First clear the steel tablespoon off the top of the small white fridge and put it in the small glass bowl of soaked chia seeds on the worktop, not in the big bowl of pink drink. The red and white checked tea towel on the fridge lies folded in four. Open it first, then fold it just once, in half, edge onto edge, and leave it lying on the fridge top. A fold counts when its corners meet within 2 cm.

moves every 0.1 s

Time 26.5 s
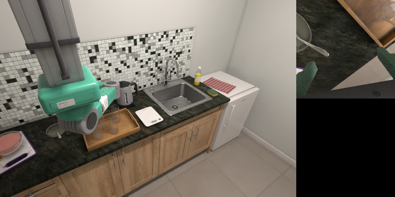C534 R366685459507597477599491493110e446629462

R528485498508518500500
R529486498508517500500
R529486498507517500500
R530486498508518500500
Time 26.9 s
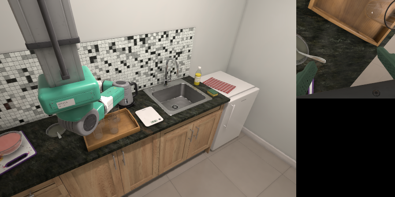C534 R378679458502599488594494468110e461627458

R528486498507518500500
R527486498507517500500e530488489
R523488499506514500500e524489490
R519491499505511500500
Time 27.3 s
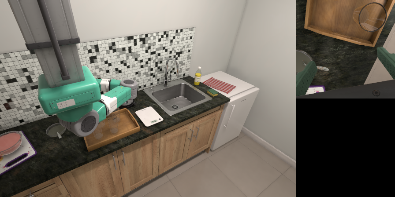C534 R388674457500600497585499447110e473623454

R512494499503507500500
R508496500502504500500
R504498500501502500500
hold
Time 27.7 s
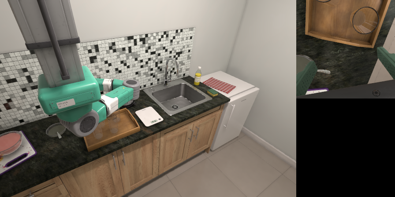C534 R391672457500600500582500442110e477622451

hold
hold
hold
B500495500
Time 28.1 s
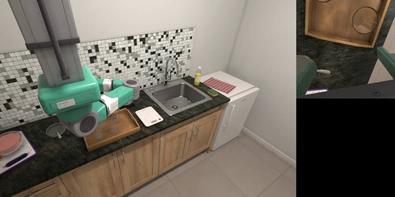C534 R391672457500600500582500442110e477622451

B500489500
R501500501 B500482500
B500476500
B500469500
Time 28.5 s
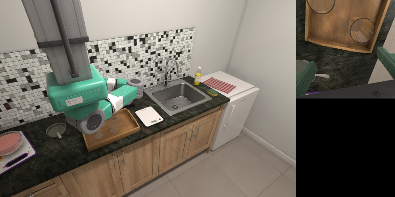C534 R398672461500600500582500442110e483622455

B500464500
B500458500
B500454500
B500448501
